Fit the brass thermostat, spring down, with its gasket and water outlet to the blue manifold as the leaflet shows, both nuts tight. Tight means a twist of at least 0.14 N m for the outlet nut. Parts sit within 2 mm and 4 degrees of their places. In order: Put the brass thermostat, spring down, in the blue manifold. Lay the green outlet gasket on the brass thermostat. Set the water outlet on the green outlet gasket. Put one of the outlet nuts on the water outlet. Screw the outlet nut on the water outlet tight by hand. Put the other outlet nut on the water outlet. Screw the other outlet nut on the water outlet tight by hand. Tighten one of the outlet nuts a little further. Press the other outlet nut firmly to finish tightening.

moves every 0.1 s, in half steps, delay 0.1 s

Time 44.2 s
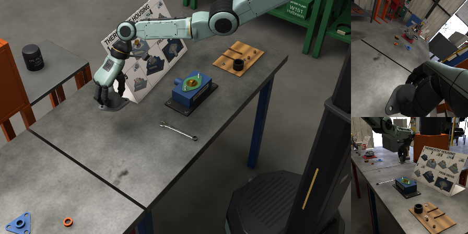C546 R439782545499600500432500427046t520522648i531587650m508586649r487552567e540704561

hold
hold
hold
R515492506
R530488510
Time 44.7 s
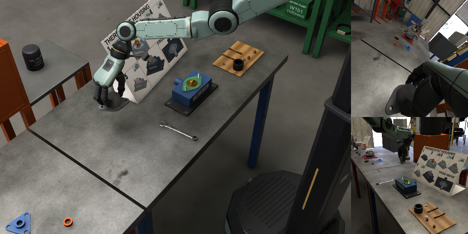C546 R440782545499600500432500427046t520522648i531587650m508586649r487552567e539704561

R538486513500506500500
R539484516500512500500
R541486517501516498500
R539490516501524498500
R535492514500534500500
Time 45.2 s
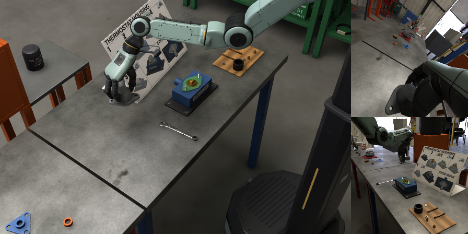C546 R451778550499600501423500437046t520522648i531587650m508586649r487552567e557722561

R534494512500536500500
R532492511500536500500
R531492513501536498500
R531494515501536498500
R529496514500536500500
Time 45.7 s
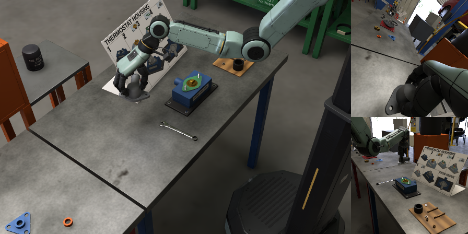C546 R460777554500600501405500468046t520522648i531587650m508586649r487552567e572733558

R530496512500536500500
R531496513501536498500
R531496515501536498500
R530496517500536500500
R530498517502536501500
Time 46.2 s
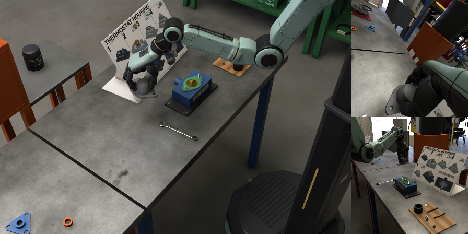C546 R469776558500600500400500503046t520522648i531587650m508586649r487552567e583738555

R530498517503536499500
R530498517501536498500
R528498516501536498500
R528498516501536498500
R530496517500536500500
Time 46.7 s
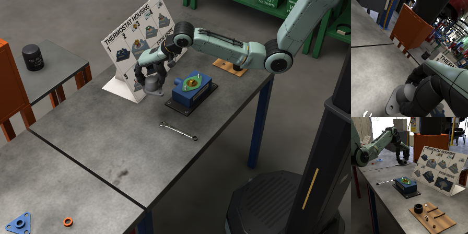C546 R477776562500600500408500538046t520522648i531587650m508586649r487552567e590741553

R530498517500536500500
R531496515501534498500
R531496515501534498500
R529498514501536498500
R529500514501536498500
